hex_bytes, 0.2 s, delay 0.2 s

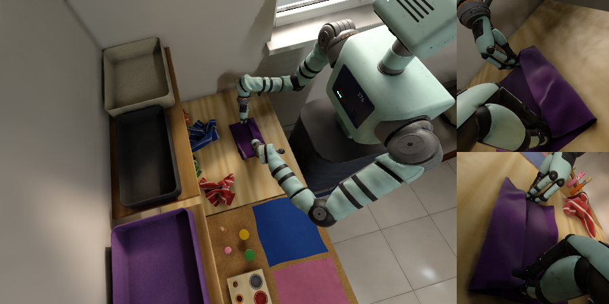R 22 940 582, 0 100 0, -17 0 -99, 0, tips 12 36 104, 18 41 105, 3 36 104. L 76 938 411, 0 100 0, 41 0 -91, 0, tips 12 -33 105, 19 -40 105, 3 -38 105. Base. Camera 955, -6 92 40, 100 7 0

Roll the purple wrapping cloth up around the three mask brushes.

800800800800800800D457D664A87F81396785A7F492E835800800800800800800D067E89BD87F81F68A85A7FF6C684C800800800
